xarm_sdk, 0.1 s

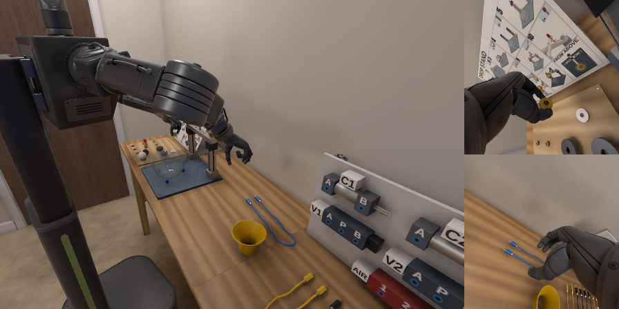R 393 -376 217, 0 0 -100, 88 -48 0, 41, tips 13 12 105, 20 66 105, 5 66 105, -8 33 55, -18 33 50. L 541 246 110, -3 32 -95, -99 -13 -1, 11, tips 13 -22 104, 13 -53 105, 6 -38 53, -9 -36 47, -18 -35 43. Base. Camera -139 -853 590, 65 62 -44, 69 -72 2
right.set_servo_cartesian([392.9, -375.6, 216.6, 179.9, -0.2, 61.6])
right.set_gripper_position(431)
right.move_thumb(13.0, 12.4, 104.7)
right.move_index(20.2, 65.6, 105.4)
right.move_middle(5.5, 66.1, 105.1)
right.move_ring(-8.2, 33.4, 55.1)
right.move_little(-17.6, 33.3, 49.7)
left.set_servo_cartesian([540.5, 246.1, 110.0, -179.2, 18.8, -82.5])
left.set_gripper_position(120)
left.move_thumb(12.8, -21.5, 104.4)
left.move_index(12.7, -53.1, 105.3)
left.move_middle(5.9, -37.8, 52.8)
left.move_ring(-8.9, -35.7, 47.0)
left.move_little(-18.3, -34.8, 42.8)
base.move(0.0, 0.0, 0.0)

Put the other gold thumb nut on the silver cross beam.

right.set_servo_cartesian([392.9, -375.7, 216.5, 179.9, -0.2, 61.6])
right.set_gripper_position(433)
right.move_thumb(13.1, 12.6, 104.7)
right.move_index(20.2, 65.9, 105.4)
right.move_middle(5.4, 66.3, 105.0)
right.move_ring(-8.2, 33.4, 54.5)
right.move_little(-18.2, 33.4, 49.1)
left.set_servo_cartesian([541.0, 216.4, 147.7, -179.5, 6.4, -80.5])
left.set_gripper_position(0)
left.move_thumb(14.5, -33.3, 101.5)
left.move_index(15.0, -41.3, 102.2)
left.move_middle(5.8, -37.8, 52.8)
left.move_ring(-8.6, -35.5, 47.1)
left.move_little(-18.0, -34.7, 42.8)
base.move(-0.1, 0.1, 0.0)
